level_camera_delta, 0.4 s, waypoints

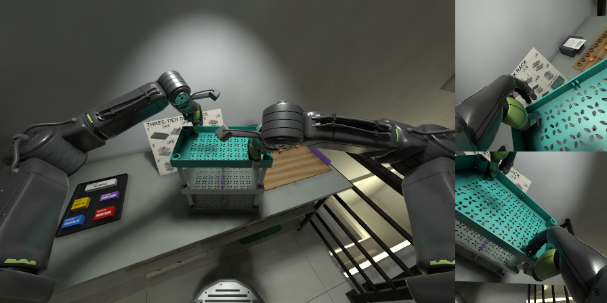R 82 341 323, 2 100 0, 0 0 100, 23, tips 15 28 124, 24 66 125, 7 66 125, -10 41 64, -22 39 58. L -118 344 505, 3 100 0, 0 0 -100, 23, tips 15 -28 124, 24 -66 125, 6 -66 125, -10 -41 64, -22 -39 58. Base. Head 0 43. Camera 689, 0 68 73, 100 0 0

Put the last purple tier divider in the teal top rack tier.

R512464508500505500500t500500500i500500500m500500500r500499502l500500502 L485462486500507500501t500500500i501500500m500500500r500501501l500500500 B500500500 E501500
